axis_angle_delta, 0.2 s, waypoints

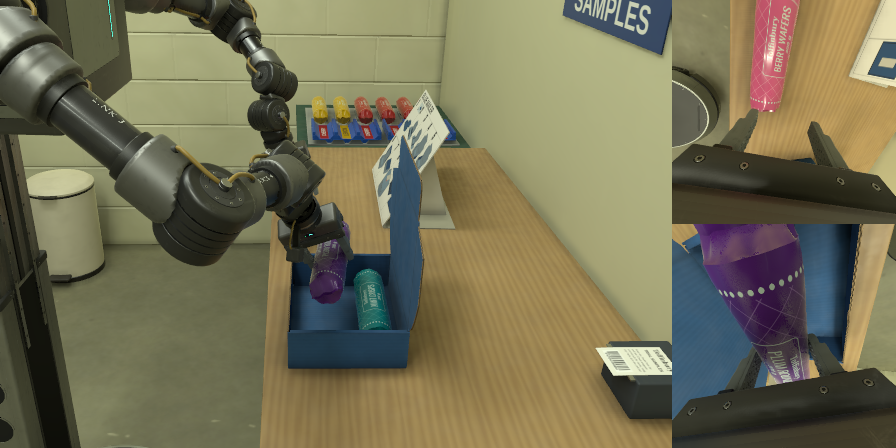R 524 1 159, 37 39 -84, -92 6 -38, 63. L 444 375 130, 33 5 -94, 94 3 33, 70. Base. Camera 528 -1108 757, 0 90 -43, 100 1 3

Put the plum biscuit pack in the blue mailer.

right position: 0.1 1.5 -1.1; rotation: -0.20 -0.75 0.63 3.2; gripper: 5.5
left position: -0.1 -0.1 0.0
base: 0.0 0.0 0.0
